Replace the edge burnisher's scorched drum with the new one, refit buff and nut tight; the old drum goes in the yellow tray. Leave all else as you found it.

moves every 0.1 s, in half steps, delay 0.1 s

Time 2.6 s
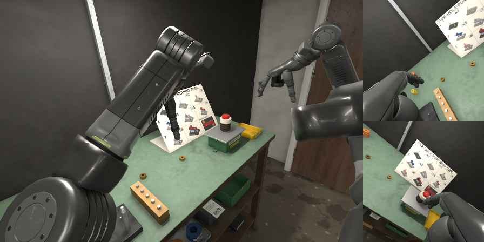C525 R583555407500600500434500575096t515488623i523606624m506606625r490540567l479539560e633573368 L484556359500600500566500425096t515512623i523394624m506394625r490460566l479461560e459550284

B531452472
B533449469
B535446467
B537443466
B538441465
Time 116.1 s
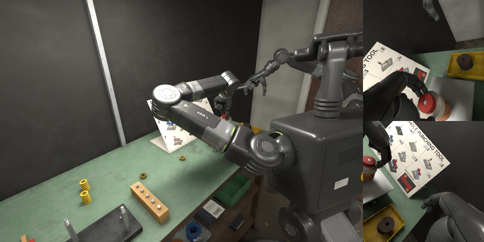C525 R598580495500600500411500545078t515500625i524593625m506594626r490540566l478539560e689561461 L549595458500600499509499400046t515484624i524422625m506422625r490460562l478460558e484548390

L502498499501380502500r500500502e599430562
L502498499499380503500r500500502
L501498497498380501500e607446552
L501498497498382501500r500500501e615440535
L500496496498382501500e604460533
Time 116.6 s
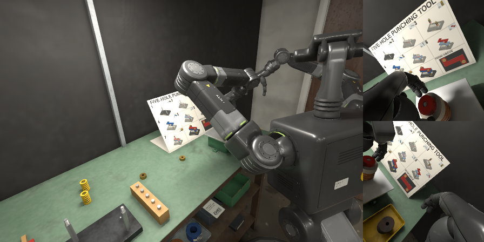C525 R599580495500600500411500545078t515500625i524593625m506594626r490540566l478539560e689561461 L549595459501600500585500448046t515484624i524423625m506423625r490460565l478461559e507532404

L501496494498382501500
L501498497500384500500e562504537
L499500498500394500500e554500525
L499498498500416500500
L499496498500444500500e522504512
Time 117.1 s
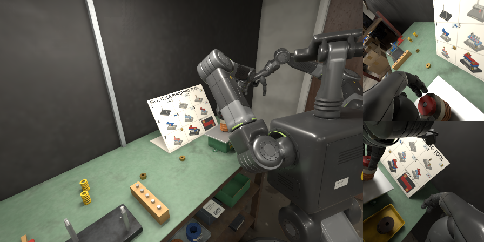C525 R598580495500600500411500545078t515500625i524593625m506594626r490540566l478539560e689561461 L549595458500600500583500555046t515484624i524423625m506423625r490460566l478461559e528527411

L498498497500472500500
hold
hold
hold
L499498498500500500500t500496500i500504500m500504500
Lt500490500i500510500m500509500
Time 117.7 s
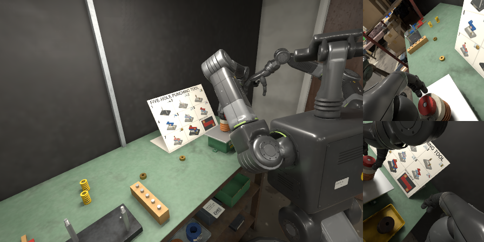C525 R599580495500600500411500545078t515500625i524593625m506594626r490540566l478539560e689561461 L549595458500600500567500575046t515484624i524423625m506423625r490460566l478461559e530527413

Lt501493500i500503500m500503500
Lt500501500
Li500503500m500504500
Lt501487498i499508499m500507499r500500499
Lt503470491i498515496m500514495r500500497l501500498
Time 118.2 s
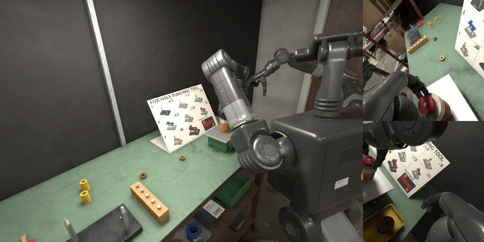C525 R599580495500600500411500546078t515500625i524593625m506594626r490540566l478539560e689561461 L549595459500600500567500575037t515480624i524428625m506428625r490460566l478461559e530527413

Lt505457482i498520493m499518492
L498498497500510500500t505460483r500500497l501499497
L497498495500536500500t505461484i497520494m500518493r500500497
L497498495500566500500t504464486i497519494m500516494l500500498
L497498495500592500500t504468488i498516495m500514494r500500497l500500498e479480471
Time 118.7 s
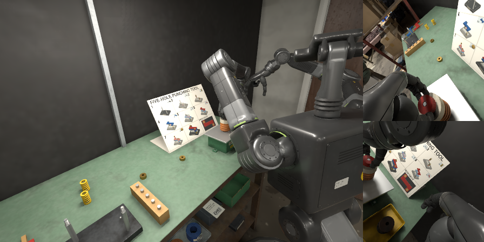C525 R599580495500600500411500546078t515500625i524593625m506594626r490540566l478539560e689561461 L549595459500600500571500571028t515475624i524432625m505433624r490460562l479460556e530527412

L498498497500610500500t502473491i499513496m500511496l500500498
L498498497500618500500t501479494i499510497m501507497r500499497l500499498e449482454
L498498497500620500500t500483496i499508498m500506498l500499498
L498498497500620500500t500485496i499507498m500505498r500499498l500499498e420502447
L498500497500620500500i499508498m500506498r500499498l500499498
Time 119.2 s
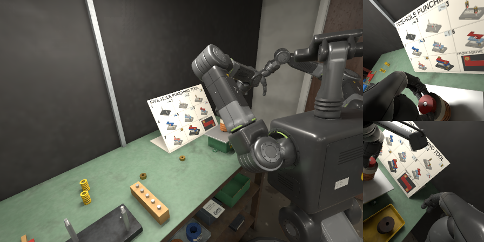C525 R599579495500600500411500545078t515500625i524593625m506594626r490540566l478539560e689561461 L549595458500600500600500492029t516476624i524432625m506433625r490459558l478459553e519523402

L498500497500618500500t500481495i499510498m500507498e401530442
L498498497500618500500t501475493i498513497m500510497r499498499
L500500496499618498500t501472491i498515496m499512496e397562443
L501500497501614497500
L501500497501610497500t501475492
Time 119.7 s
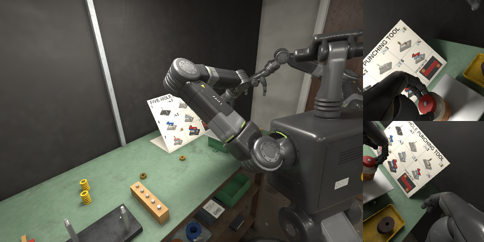C525 R598579495500600500411500546078t515500625i524593625m506594626r490540566l478539560e689561461 L549595458499600499533499406029t516475624i524431625m506432625r490457556l478458551e494532388

L500500496502602499500t501476493i498514496m500511496e441572471
L501500497500598500500t501478493e454576491
L501500497499596498500t501480494i498513496m501510496e461592513
L500500496499600498500i498512497e470614538
L500500496499604498500t502481495m500509497e491606556
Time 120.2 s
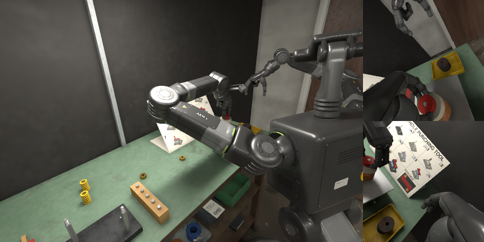C525 R598580495500600500411500546078t515500625i524593625m506594626r490540566l478539560e689561461 L549595459499600500446499416029t515475624i524431625m506432625r490457556l478458551e480552384

L500500496499608498500
L500500496499602498500m500510497
L500500496499584498500
L500500496500548500500t502479494i499513496
hold
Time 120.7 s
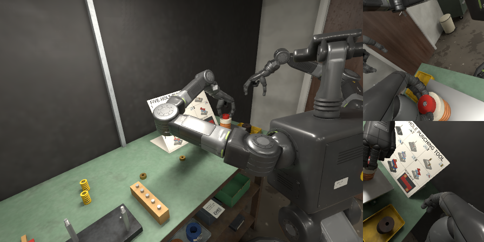C525 R599580495500600500411500546078t515500625i524593625m506594626r490540566l478539560e689561461 L549595459501600500401501487029t514475624i523431625m506432625r490457556l478458551e482569398

hold
hold
L500498496498490501500t503481495i499511498
L500498496498478501500t501492498i499505499m500504499
L500500496498452501500t501500500i500499500m500499500e483482466
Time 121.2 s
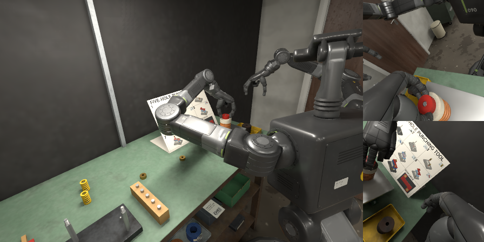C525 R599580495500600500411500546078t515500625i524593625m506594626r490540566l478539560e689561461 L549595459500600500400500492029t513475624i524431625m506432625r490457556l478458551e483569400

L500500496499428503500t501501500m500499500
L498500497501408502500t501501500i500498500m500499500
Re497502499 L499500498502400499500t501502500i500498500m500499500e485456448
L497498499502396499500t501505500i500495500m500497500
L499496498500398500500t501506500i499493500m500494499r500501502l500500503
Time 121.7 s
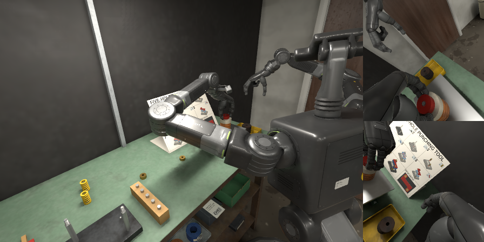C525 R598579495500600500411500545078t515500625i524593625m506594626r490540566l478539560e689560461 L549595458500600499424499436035t513478624i524428625m506428625r490457556l478458551e478563389

L502496499503400501500i499494500m500494499r500502506l500501504
L502498499503396501500i500498500m500497500r500501504l501502506e534436516
L502498499501392502500t501501500r501503504l501502503
L502496499501388502500r501502504l500500502
L502498499501384502500m500501500l500500502e581432562
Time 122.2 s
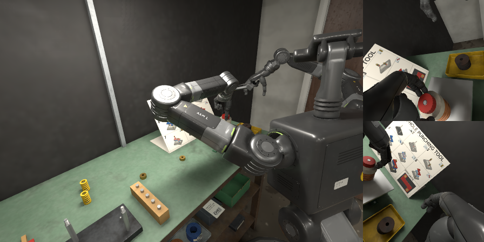C525 R598579495500600500411500545078t515500625i524593625m506594626r490540566l478539560e689560461 L549595458500600499505499400047t514483624i524422625m507422625r490459561l478460556e484548389

L502498499501382502500r500500502e596428560
L502496499501382502500r499499502l501501502
L501496497499382503500e605446552
L501498497498382501500r500499501e614440536
L501498497498382501500e606454532
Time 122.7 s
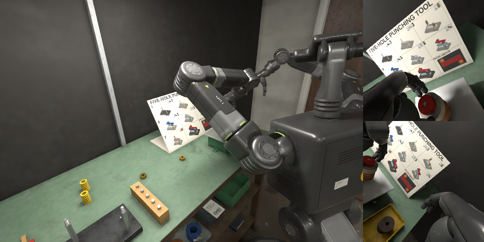C525 R599580495500600500411500545078t515500625i524593625m506594626r490540566l478539560e689560461 L549595458500600500588500453046t515483624i524422625m507422625r490460566l479461559e506533403

L501496497500380500500
L499496498500384500500e564502537
L496500498498390501500e558500527
L498498497500410500500
L501496497500438500500e525504513
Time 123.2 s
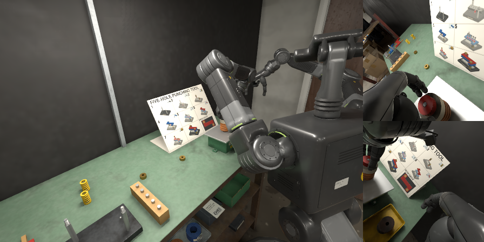C525 R599580495500600500411500545078t515500625i524593625m506594626r490540566l478539560e689560461 L549595458500600500590500544046t515483624i524422625m507422625r490460566l479461559e527527411

L498498497500468500500
L499498498
L499498498500498500500
hold
hold
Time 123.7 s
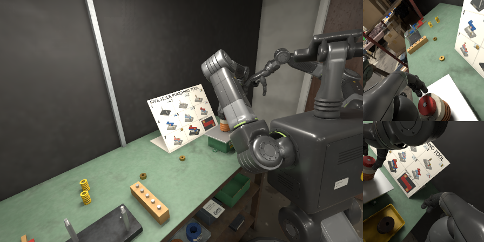C525 R599579495500600500411500545078t515500625i524593625m506594626r490540566l478539560e689560461 L549595459500600500567500575046t515483624i524422625m507422625r490460566l479461559e530528413

Lt500494500i500506500m500506500
Lt500490500i500511500m500511500
Lt501489499i499505500m500505499r500500499l500500499
Lt500502500i500501500m500501500r499500500l500500501
Lt500497500i500503500m500502500
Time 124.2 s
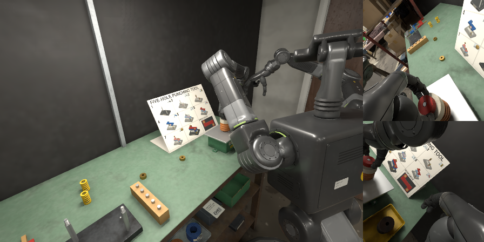C525 R599580495500600500411500546078t515500625i524593625m506594626r490540566l478539560e689560461 L549595459500600500567500575034t515478624i524430625m507429625r490460565l479461559e530528413

Lt502480495i499512497m499511497r500500498l500500499
Lt504463487i498519494m499518493r500500497l501500497
Lt504459482i497520493m499520491
L500498496500518500500t504462485i497518494m499517493r500500497l501499497
L498498494500544500500t503464486r500500497
L498498494502576499500t502468488i498517495m500516494l500500498e486482478
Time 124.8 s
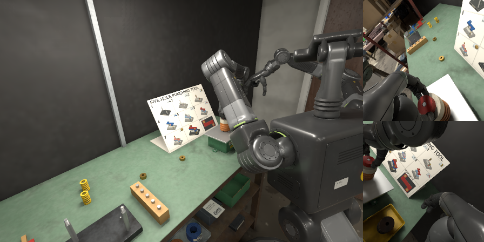C525 R599580495500600500411500545078t515500625i524593625m506594626r490540566l478539560e689560461 L549595459500600500569501572028t516476624i523433625m506432625r490460563l479460557e530528413

L498498494500600500500t500472490i499514496m501513495r500499497l500500498
L500498496500614500500t499477493i499512497m501510497l500500498e462478460
L498498497500618500500t499480495i499510498m500509498r500499497l500499498
L498500497500620500500t498483496i499508498m500508498l500499498
L498500497500620500500t498485496i499508498m500507497r500499498l500499498e418506446
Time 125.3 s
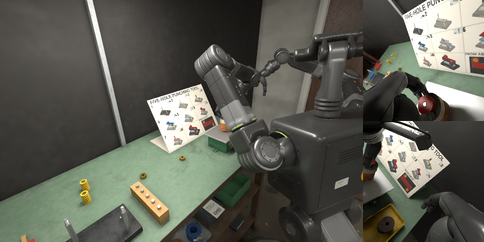C525 R599579495500600500411500545078t515500625i524593625m506594626r490540566l478539560e689560461 L549595459500600500600500496029t516476624i524432625m506432625r490459558l478460553e522523404

L500500496500620500500t498487497i499506499m500506498
L498500494500620500500r500499499l500499499
L498500494500620500500t499481495i499509497m500508497r500498499e393554441
L498500494500620500500t499480495i499511497m499510497
L498500494500616500500e411574450
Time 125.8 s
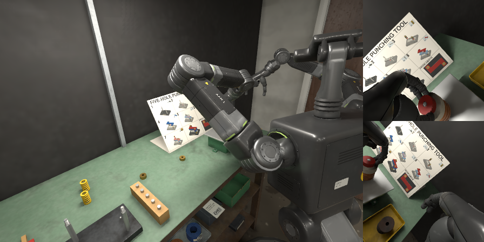C525 R599580495500600500411500546078t515500625i524593625m506594626r490540566l478539560e689560461 L549595459500600500547500412030t516477624i524432625m507432625r490458556l478458551e498529390

L497500495499608498500t499479494i498512497m499511496
L498500497499600498500
L498500497501598497500t499481495i498512497e453584497
L498500497502598499500e463600519
L498500497500600500500e476612544
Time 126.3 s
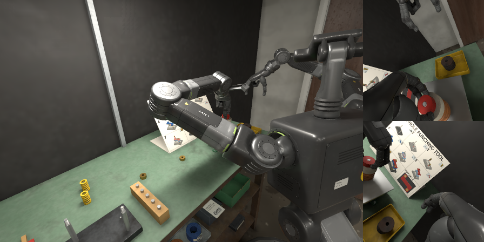C525 R599579495500600500411500546078t515500625i524593625m506594626r490540566l478539560e689560461 L549595459499600499456499410029t516476624i524432625m505432625r490457556l478458551e481548383

L498500497499608498500
L500500496499610498500t496481495m501510497
L500500493499602498500
L502500492499574498500t493483495m501508498
L502500492499540498500t492484495
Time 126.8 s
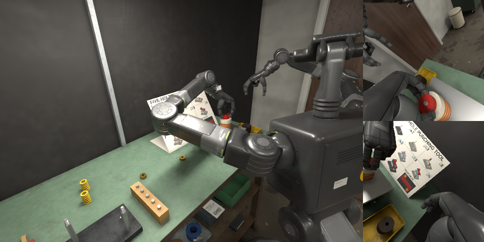C525 R598580495500600500411500545078t515500625i524593625m506594626r490540566l478539560e689560461 L549595459500600500403500476028t520474624i524430626m505433625r490457556l478458551e481567396

Lt490485495i499512497m502507497
Lt489486495i499511497
Lt488486496m502506498
Lt493490498i499507499m501505499
Lt500496499i500501500m499503499
